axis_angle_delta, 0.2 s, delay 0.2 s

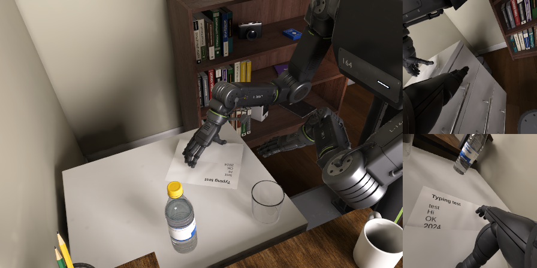R 477 -182 712, 0 0 -100, 94 34 0, 81, tips 13 -31 89, 18 110 89, 3 111 91, -11 111 87, -26 105 69. L 227 -124 651, 0 0 -100, -74 67 0, 25, tips 47 -87 62, 22 -121 81, 4 -129 86, -15 -122 82, -34 -103 71. Camera 726 485 1419, -25 -72 -65, -92 38 -7

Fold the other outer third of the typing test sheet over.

right position: 0.2 -0.2 -2.1; rotation: 0.05 0.07 1.00 1.5; thumb: 0.0 -0.1 0.0; index: 0.0 0.0 0.0; middle: 0.0 0.0 0.0; ring: 0.0 0.0 0.1; little: 0.1 0.0 0.1
left position: 0.0 0.0 0.0; gripper: 2.4; thumb: 0.0 0.0 0.0; index: 0.0 0.0 0.0; middle: 0.0 0.1 0.0; ring: 0.0 0.0 0.0; little: 0.0 0.0 0.0
